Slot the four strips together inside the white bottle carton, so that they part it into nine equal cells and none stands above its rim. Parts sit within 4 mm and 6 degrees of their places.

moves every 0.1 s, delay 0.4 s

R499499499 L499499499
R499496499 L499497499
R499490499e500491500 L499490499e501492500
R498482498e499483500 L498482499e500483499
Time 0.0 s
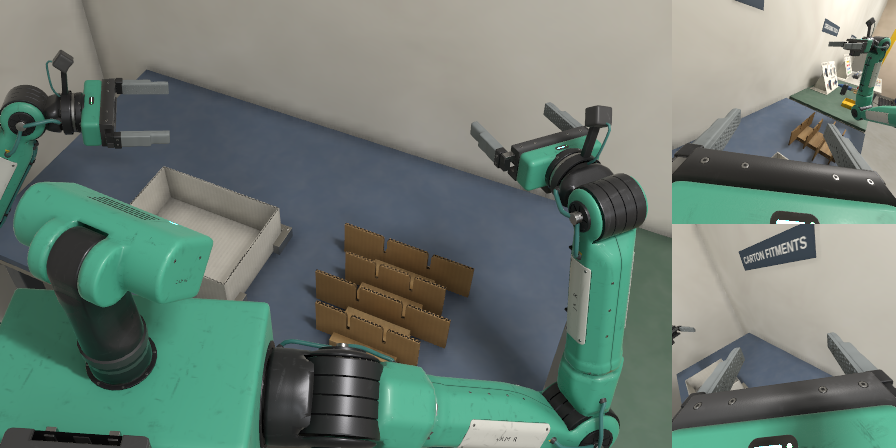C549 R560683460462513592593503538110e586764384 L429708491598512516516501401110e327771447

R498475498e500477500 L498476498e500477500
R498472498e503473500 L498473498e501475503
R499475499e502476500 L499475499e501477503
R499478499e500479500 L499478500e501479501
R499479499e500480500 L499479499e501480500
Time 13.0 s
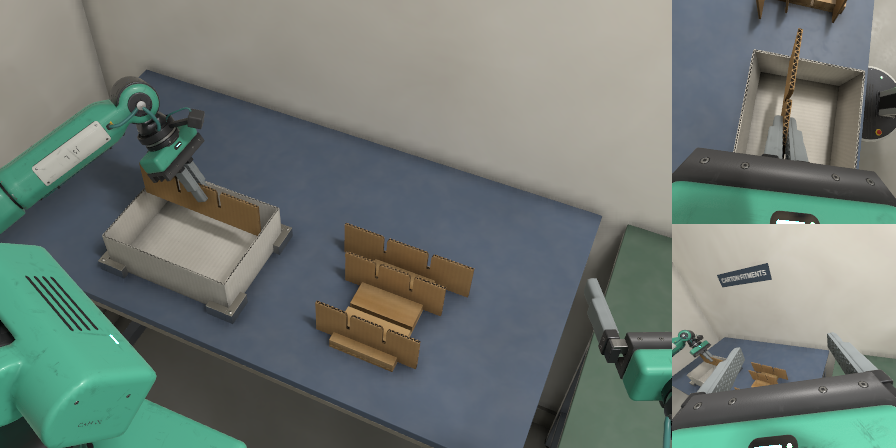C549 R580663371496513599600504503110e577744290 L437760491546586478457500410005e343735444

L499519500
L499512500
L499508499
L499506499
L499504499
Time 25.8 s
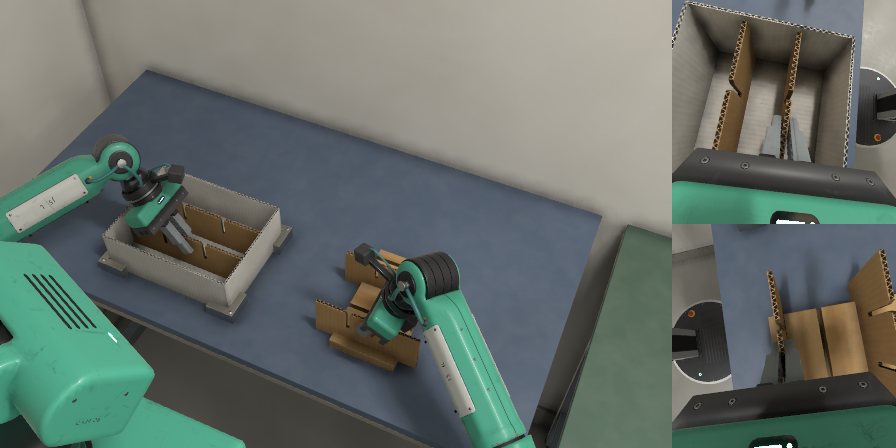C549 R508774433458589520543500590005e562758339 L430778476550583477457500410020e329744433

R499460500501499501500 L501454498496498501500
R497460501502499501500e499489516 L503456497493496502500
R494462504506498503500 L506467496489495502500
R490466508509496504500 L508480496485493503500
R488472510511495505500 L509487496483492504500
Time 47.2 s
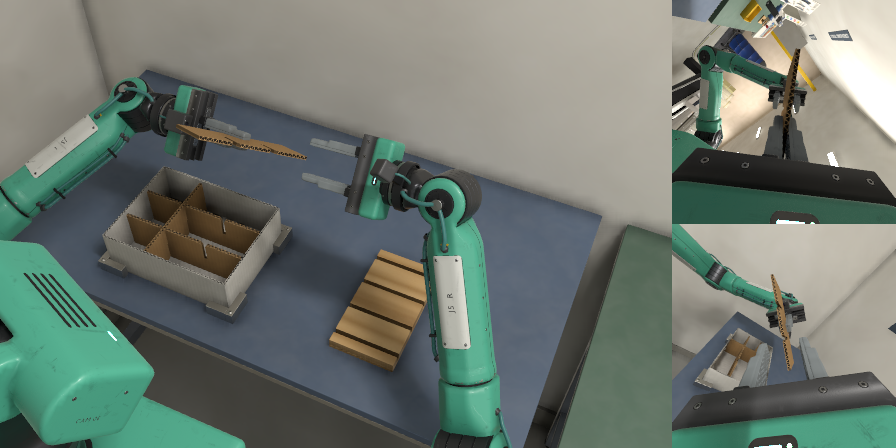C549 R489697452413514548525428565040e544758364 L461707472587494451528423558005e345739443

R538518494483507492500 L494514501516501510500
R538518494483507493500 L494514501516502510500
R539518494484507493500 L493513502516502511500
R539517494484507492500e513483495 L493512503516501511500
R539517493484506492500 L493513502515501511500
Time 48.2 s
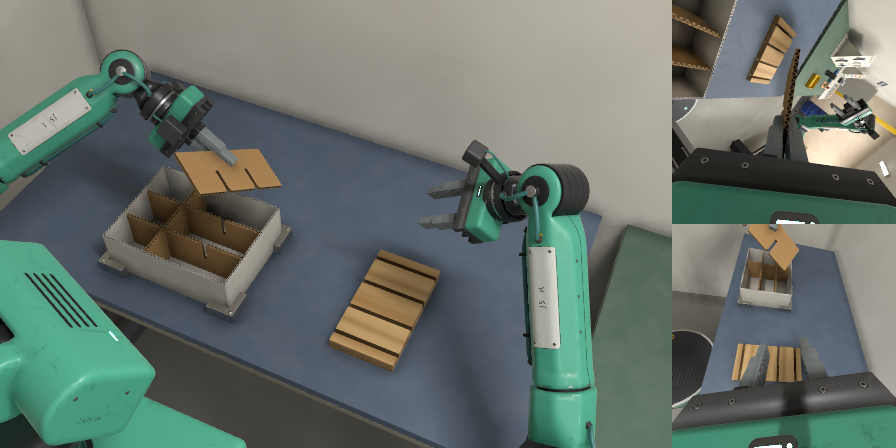C549 R533717447436564542530471591040e568740350 L455723474574555462562422508005e340722447

R511504497495502497500e504490500 L492512503516501510500
L492511504516501510500
L492511504516501511500
L492511504515501511500
L492510504515501510500
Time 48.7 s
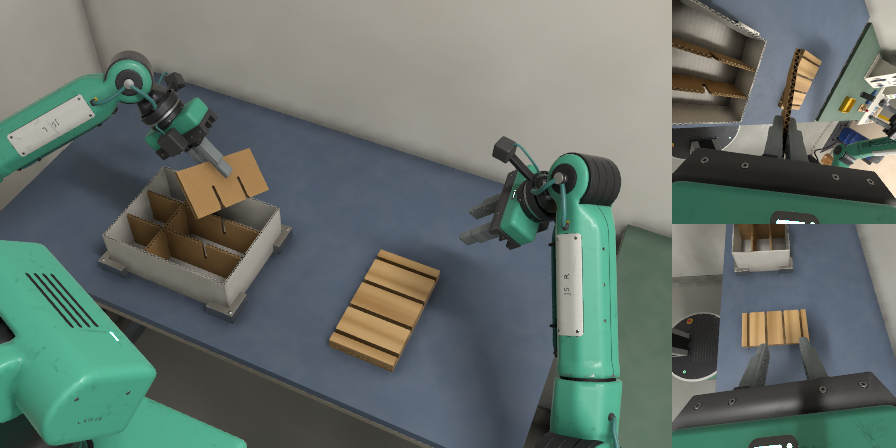C549 R548723444445578532536488592040e572733348 L451730477560577480576437485005e338716448

L492510504516502510500
L492510504516502511500
L493510504516501511500
L493509504516501510500
L492509504515501510500
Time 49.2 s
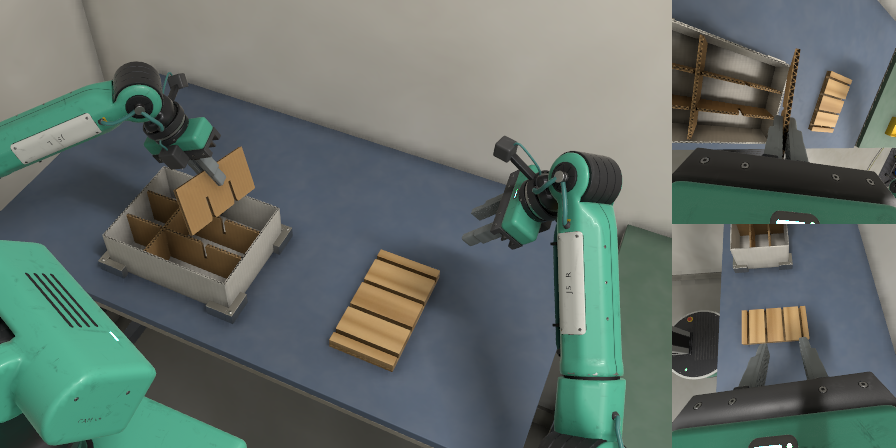C549 R548723444446578531537488592040e573731348 L447737479543590504586460468005e338711449

L493512504514501509500
L494518503512501508500
L496522501508501506500
L498520500504500503500e501505500
L499513499
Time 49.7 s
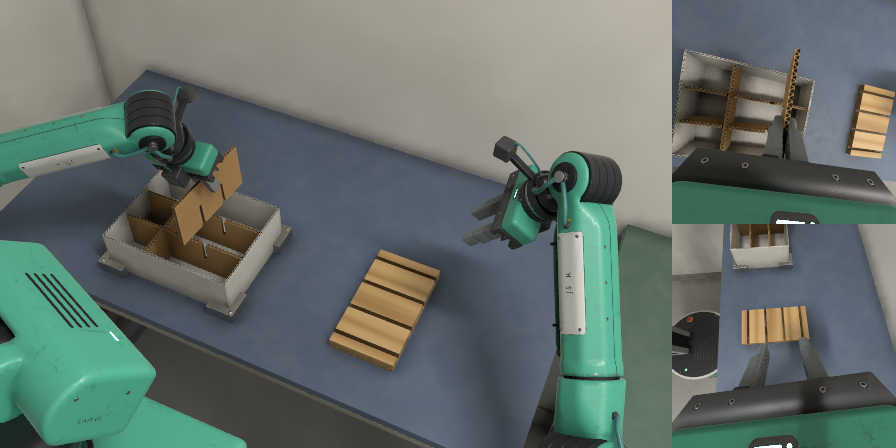C549 R548723444446578531537488592040e573731348 L443743482525592530590489458005e339709449

L499505499
hold
hold
hold
hold
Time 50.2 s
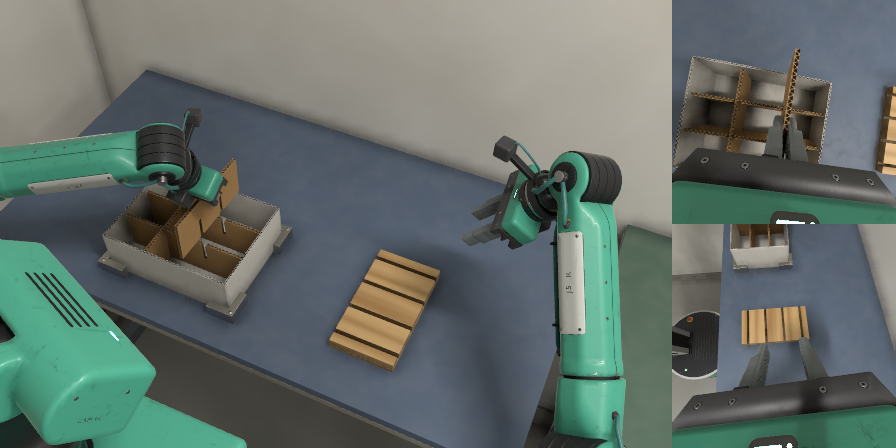C549 R548723444446578531537488592040e573731348 L442752483519590539590500457005e340711449

R499499499 L499499500
R498500499
hold
R499499499 L499499499
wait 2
L500504499
L500508500
L500509500
L500507499
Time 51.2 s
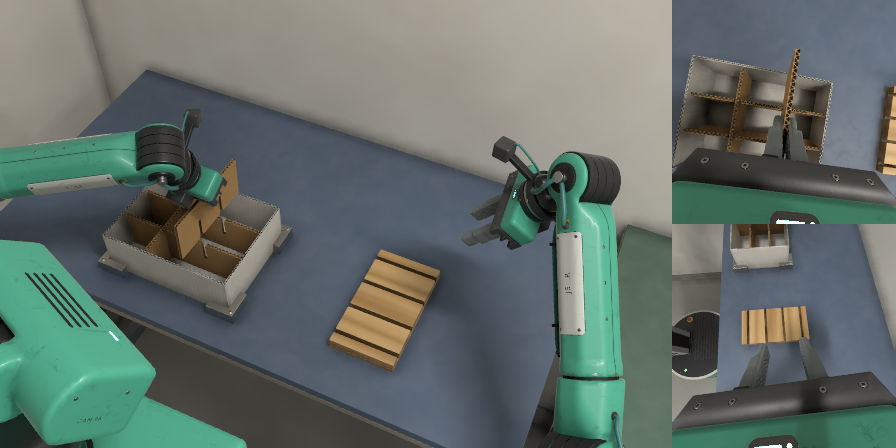C549 R548724444446578531537488592040e573731348 L442752483519590539590500457005e339711449

L500505500
L500505501
L500506500502500499500
L500507498503500498500
L499511497504500498500
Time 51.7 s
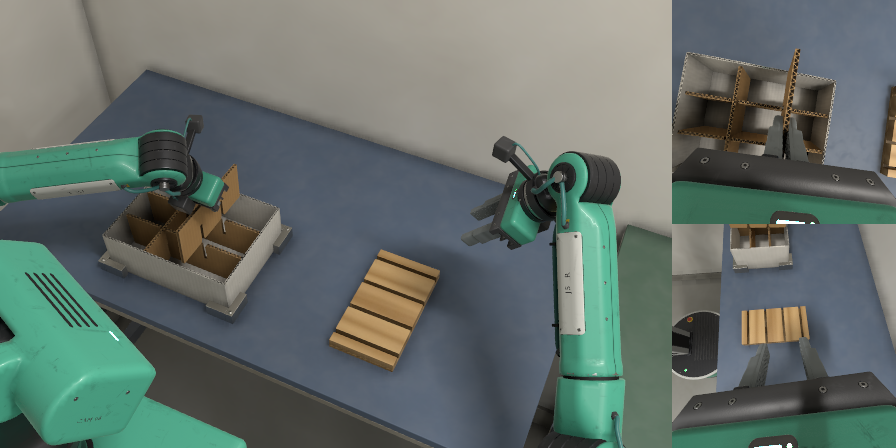C549 R548724444446578531537488592040e573731348 L442756483519590539590500457005e340713449

L498516497
L499517498502500499500
L499517499
L499515499
L499514499
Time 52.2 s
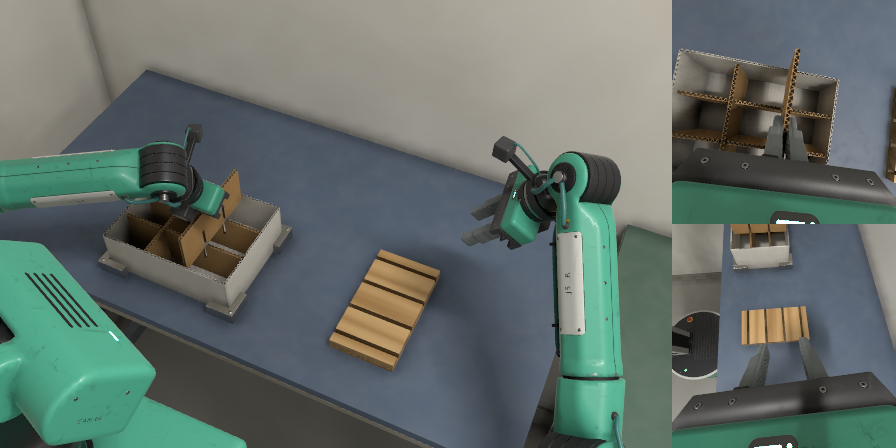C549 R548724444446578531537488592040e573731348 L442761483521588542590499457005e338716448

L500515499
L500517499
L500514500
L500511499e502501501
L500508499e502500501
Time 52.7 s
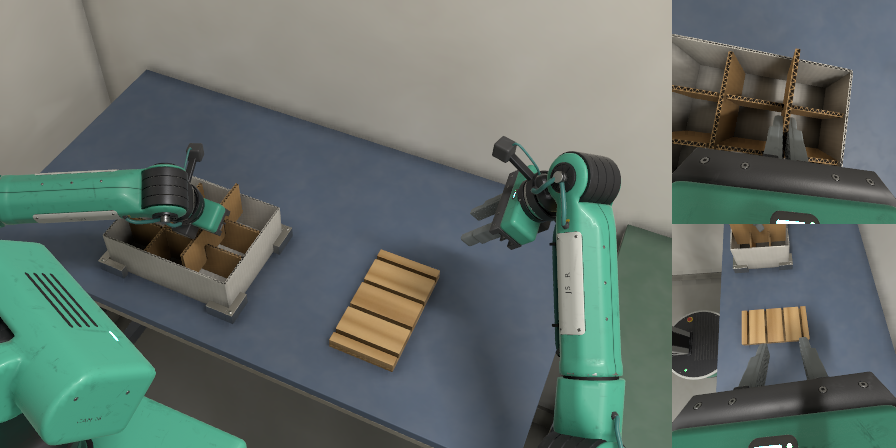C549 R548724444446578531537488592040e573731348 L442770483521587544590500457005e338720447

L499505499e502503500
L499503499
hold
hold
L499499499500500500500
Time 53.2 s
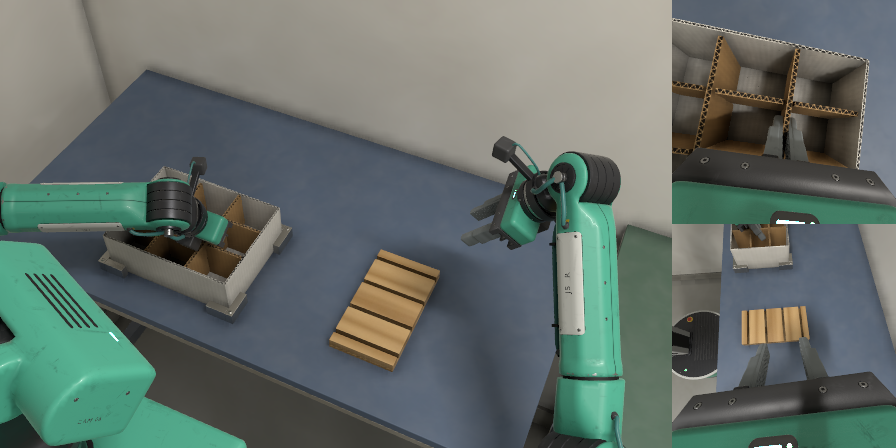C549 R548724444446578531537488592040e573731348 L442778483521587544590499457005e338722447

hold
hold
hold
L500499499500500500519
hold
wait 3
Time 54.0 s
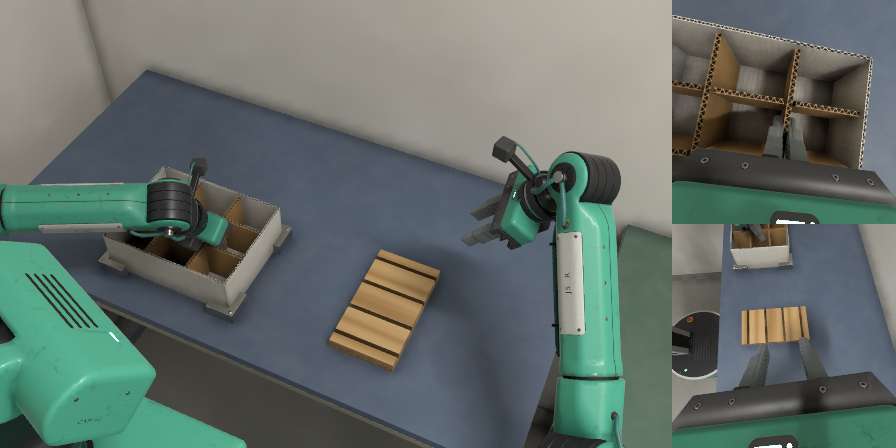C549 R548724444446578531537488592040e573731348 L442778483521588543590499457005e338723446

L499492499
L499482499
L499470499501500500500
L499460499501500500536
L498454496500500500500
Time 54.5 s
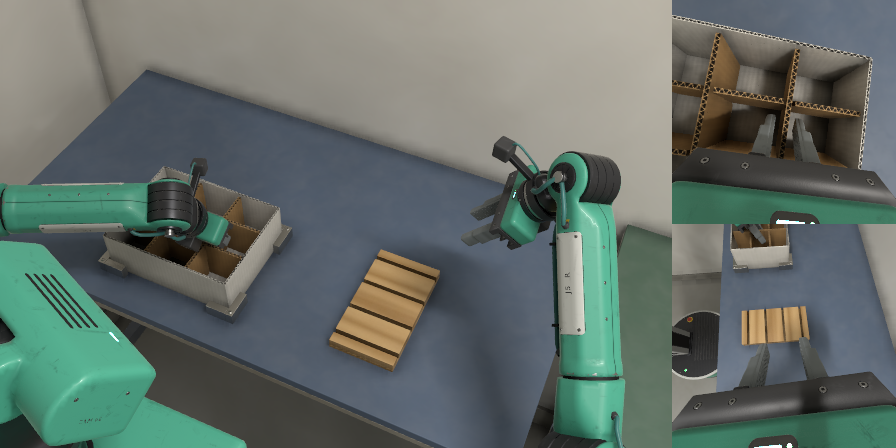C549 R548724444446578531537488592040e573731348 L442778483521588543590499457024e338723447

L496452492e497480503
L493456485e496478502
L490462480e495482500
L490473482
L493482487
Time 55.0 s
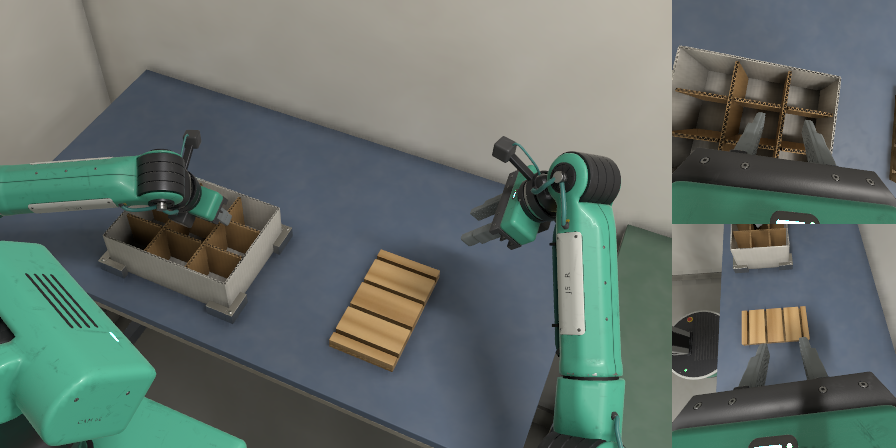C549 R548724444446578531537488592040e573731348 L441759482521588543590499457059e338716448

L496491493
L498496497
hold
L500499499
hold
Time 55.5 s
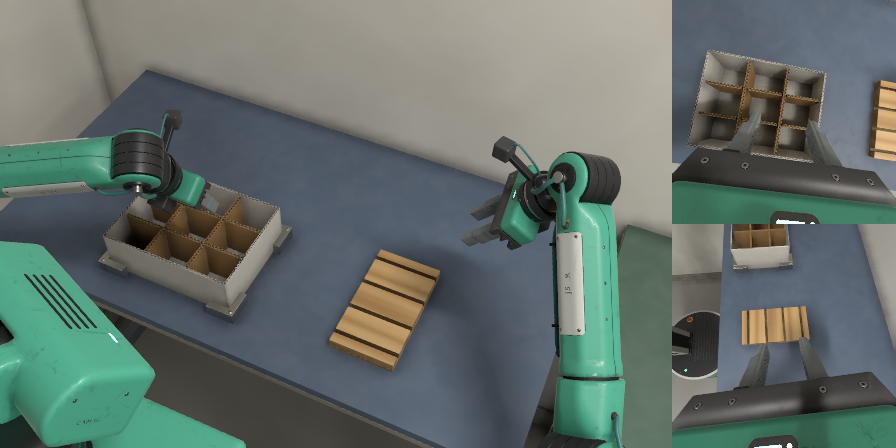C549 R548724444446578531537488592040e573731348 L438743474522587544590499457060e334708447

hold
hold
hold
hold
hold
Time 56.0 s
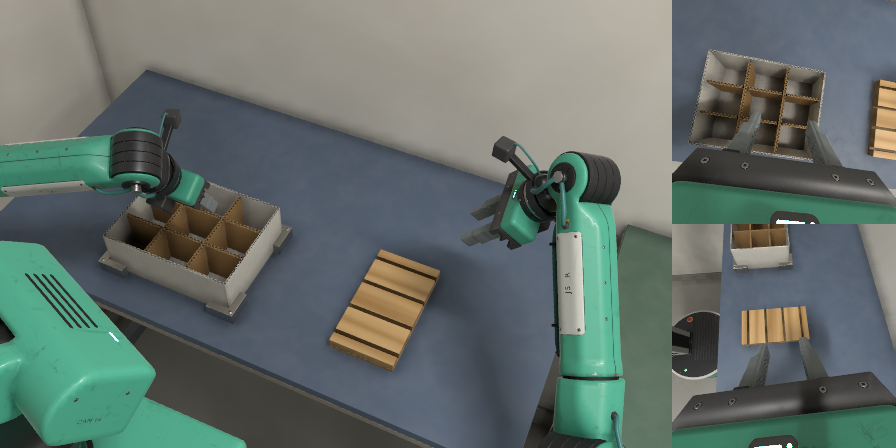C549 R548724444446578531537488592040e573731348 L437743474521588543590500457060e334708447

hold
hold
hold
hold
hold
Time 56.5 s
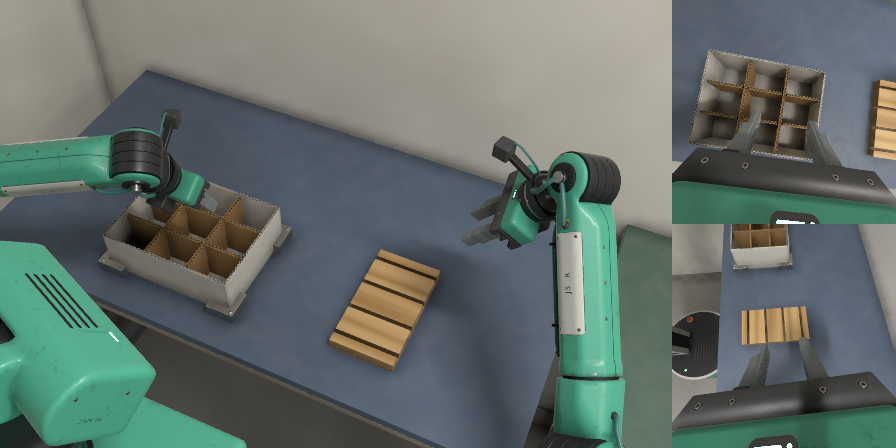C549 R548724444446578531537488592040e573731348 L437743474521588543590500457060e334708447

done
